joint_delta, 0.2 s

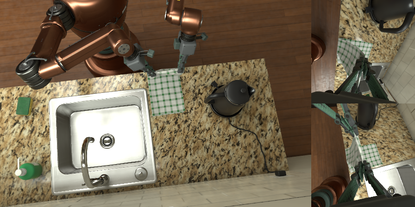R joints 120 80 -80 122 101 -75 23, 611 -182 1128, 44 16 -88, 69 -69 22, 2. L joints 126 40 -87 77 121 -67 106, 702 -84 1128, 20 -39 -90, 64 -64 42, 2. Torso joints 285. Camera 852 -467 2238, -12 16 -98, 79 62 0

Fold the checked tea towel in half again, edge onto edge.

R434538486493455574446498 L491424467450441533528498
